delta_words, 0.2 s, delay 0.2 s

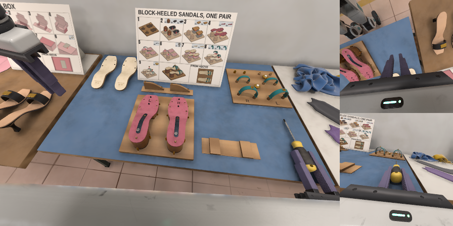R 449 447 139, 12 6 99, 99 0 -12, 32. L -343 283 285, 0 100 0, -95 0 31, 19. Head 3 55. Camera 463, 0 82 58, 100 0 0

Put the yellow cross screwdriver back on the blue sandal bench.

R down 2 tipaway 0 close 32 L right 0
